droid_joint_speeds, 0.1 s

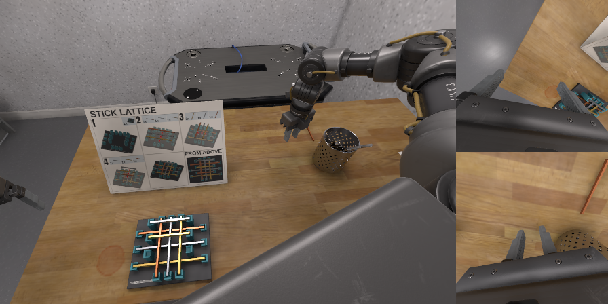R joints 90 58 -112 89 -68 0 -61, 494 -484 82, 0 0 -100, 4 -100 0, 30. L joints 95 47 -100 99 -83 3 141, 520 360 175, 0 0 -100, 0 -100 0, 110. Torso joints 741. Base. Head -26 52. Camera 118 -33 670, 55 -27 -79, -44 -90 0

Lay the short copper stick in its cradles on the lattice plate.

[-0.10, -0.10, 0.00, -1.03, -0.06, 0.36, -0.24, 0.73, 0.00, 0.00, 0.00, 0.00, 0.00, 0.00, 0.00, 0.00, 0.000, 0.000, 0.000, 0.00, 0.00, 0.00]
